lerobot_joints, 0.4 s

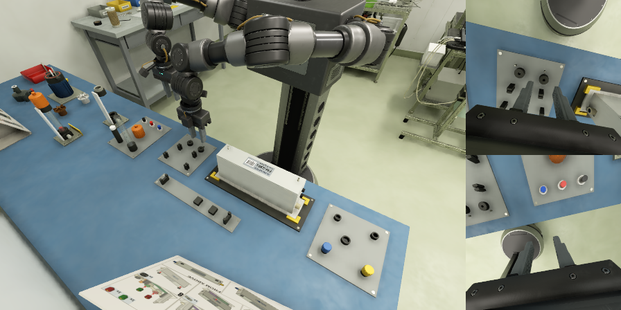R joints 120 43 -119 122 -72 15 -23, 452 -301 130, -1 0 -100, 16 -99 0, 38. L joints 105 -16 -113 71 -69 22 6, 514 -81 74, -1 1 -100, -15 99 1, 38. Torso joints 706. Base. Camera 854 445 623, -48 -49 -73, -68 73 -4
{"right_j1.pos": 119.9, "right_j2.pos": 42.8, "right_j3.pos": -118.8, "right_j4.pos": 122.0, "right_j5.pos": -72.4, "right_j6.pos": 14.5, "right_j7.pos": -23.3, "right_grip.pos": 34, "left_j1.pos": 104.9, "left_j2.pos": -15.5, "left_j3.pos": -112.8, "left_j4.pos": 71.2, "left_j5.pos": -69.2, "left_j6.pos": 22.4, "left_j7.pos": 6.3, "left_grip.pos": 34, "t1.pos": 705.6, "forward.pos": 0.0, "left.pos": 0.0, "turn_left.pos": 0.0}

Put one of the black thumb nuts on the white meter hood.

{"right_j1.pos": 119.9, "right_j2.pos": 42.8, "right_j3.pos": -118.8, "right_j4.pos": 122.0, "right_j5.pos": -72.3, "right_j6.pos": 14.5, "right_j7.pos": -23.4, "right_grip.pos": 34, "left_j1.pos": 103.0, "left_j2.pos": -15.8, "left_j3.pos": -113.6, "left_j4.pos": 70.7, "left_j5.pos": -68.3, "left_j6.pos": 20.5, "left_j7.pos": 6.6, "left_grip.pos": 34, "t1.pos": 705.6, "forward.pos": 0.0, "left.pos": 0.0, "turn_left.pos": 0.0}
